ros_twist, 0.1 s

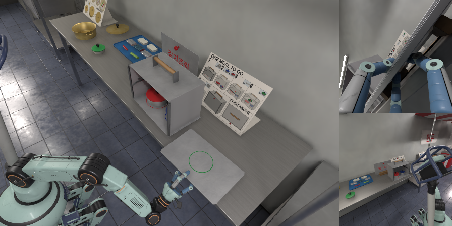R 573 -448 34, 86 6 51, 51 3 -86, 25, tips 0 -7 145, 22 16 148, -24 15 146. Base. Camera 227 -761 938, 41 54 -73, 80 -59 1

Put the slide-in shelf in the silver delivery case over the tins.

twist: {linear: {x: 0.004, y: -0.004, z: 0.021}, angular: {x: 0.02, y: -0.06, z: 0.00}}
gripper: {position: 0.009}
thumb: {thumb_x: 0.000, thumb_y: 0.000, thumb_z: 0.000}
index: {index_x: 0.000, index_y: 0.000, index_z: 0.000}
middle: {middle_x: 0.000, middle_y: 0.000, middle_z: 0.000}
cmd_vel: {linear: {x: 0.000, y: 0.000}, angular: {z: 0.00}}
